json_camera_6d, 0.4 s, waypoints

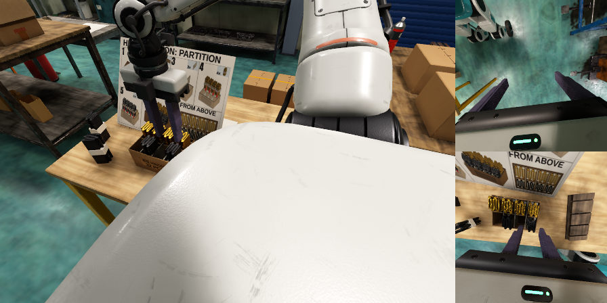R -148 -46 528, 0 69 72, 93 27 -26, 43. L -446 403 -172, 0 69 72, -34 68 -65, 128. Base. Head -70 46. Camera 503, 0 -70 -72
{"right": {"position": [-0.148, -0.046, 0.528], "rotation": [0.376, -0.668, 0.642, 0.927, 0.272, -0.259], "gripper": 0.043}, "left": {"position": [-0.446, 0.403, -0.172], "rotation": [0.939, 0.249, -0.238, -0.345, 0.676, -0.651], "gripper": 0.128}, "base": [0.000, 0.000, 0.000], "head": [-1.219, 0.802]}

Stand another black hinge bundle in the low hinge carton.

{"right": {"position": [-0.148, -0.051, 0.523], "rotation": [0.377, -0.668, 0.642, 0.926, 0.271, -0.262], "gripper": 0.043}, "left": {"position": [-0.446, 0.403, -0.171], "rotation": [0.939, 0.249, -0.238, -0.345, 0.676, -0.651], "gripper": 0.128}, "base": [0.000, 0.000, 0.000], "head": [-1.218, 0.802]}
